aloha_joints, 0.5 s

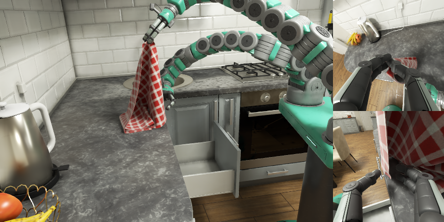R joints -15 22 22 11 45 31 -31, 749 -63 899, 2 93 -37, 100 -3 0, 32, tips 0 -25 145, 12 24 147, -12 24 147. L joints -46 17 5 4 125 -31 -54, 783 -20 1220, 60 49 -64, 33 -87 -36, 0, tips 0 4 146, 12 -1 147, -12 -7 149. Camera 598 1085 1324, 11 -93 -36, -99 -9 -6
[-0.796, 0.295, 0.083, 0.073, 2.186, -0.543, -0.946, 0.00, 0.000, 0.004, 0.146, 0.012, -0.001, 0.147, -0.012, -0.007, 0.149, -0.257, 0.385, 0.378, 0.200, 0.789, 0.545, -0.537, 0.26, 0.000, -0.025, 0.145, 0.012, 0.024, 0.147, -0.012, 0.024, 0.147]

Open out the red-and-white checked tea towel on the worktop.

[-0.796, 0.295, 0.083, 0.073, 2.186, -0.542, -0.945, 0.00, 0.000, -0.009, 0.140, 0.012, 0.008, 0.143, -0.012, 0.007, 0.143, -0.268, 0.376, 0.376, 0.218, 0.784, 0.525, -0.558, 0.26, 0.000, -0.025, 0.146, 0.012, 0.024, 0.147, -0.012, 0.024, 0.147]
